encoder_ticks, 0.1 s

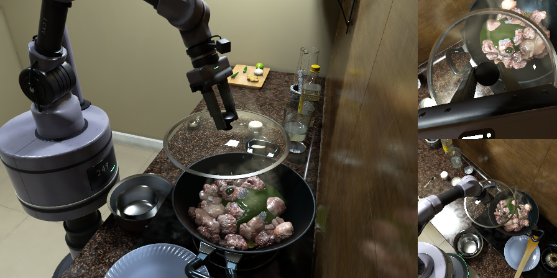R joints -1 18 97 -24 49 13, 579 -21 367, 41 -12 -90, -30 -95 -1, 43. Torso joints 203. Camera 754 -688 764, -26 79 -55, 95 32 1
2031,2248,3149,1772,2605,2195,43,203

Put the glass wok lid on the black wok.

2098,2294,3079,1811,2611,2089,33,203
